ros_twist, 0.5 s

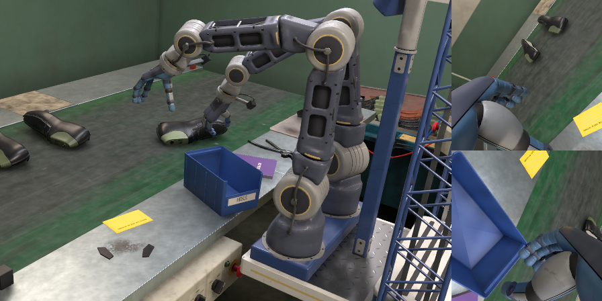R 599 -114 234, 8 -58 -81, 56 70 -44, 35, tips 12 15 105, 18 63 105, 3 63 105, -10 64 102. L 603 208 390, 0 0 -100, -100 0 0, 81, tips 13 10 103, 18 -89 104, 3 -89 105, -11 -90 102. Camera -235 1283 854, 46 -80 -39, -84 -53 9

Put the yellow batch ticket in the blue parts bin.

right_twist: {linear: {x: 0.051, y: 0.152, z: -0.083}, angular: {x: -0.27, y: 0.19, z: 0.65}}
right_gripper: {position: 0.035}
right_thumb: {thumb_x: 0.000, thumb_y: 0.000, thumb_z: 0.000}
right_index: {index_x: 0.000, index_y: 0.000, index_z: 0.000}
right_middle: {middle_x: 0.000, middle_y: 0.000, middle_z: 0.000}
right_ring: {ring_x: 0.000, ring_y: 0.000, ring_z: 0.000}
left_twist: {linear: {x: 0.000, y: 0.000, z: 0.000}, angular: {x: 0.00, y: 0.00, z: 0.00}}
left_gripper: {position: 0.081}
left_thumb: {thumb_x: 0.000, thumb_y: 0.000, thumb_z: 0.000}
left_index: {index_x: 0.000, index_y: 0.000, index_z: 0.000}
left_middle: {middle_x: 0.000, middle_y: 0.000, middle_z: 0.000}
left_ring: {ring_x: 0.000, ring_y: 0.000, ring_z: 0.000}
